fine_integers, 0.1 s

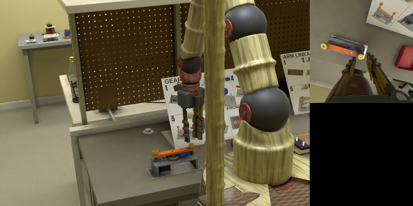R 452 -17 128, -1 0 -100, 19 -98 0, 36. Base. Camera -763 663 783, 86 -38 -35, -42 -91 -5
45152,-1718,12793,-31273,-2957,169,3588,0,0,0

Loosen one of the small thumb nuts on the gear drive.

45202,-1508,11460,-31277,-2955,170,3589,-2,13,1
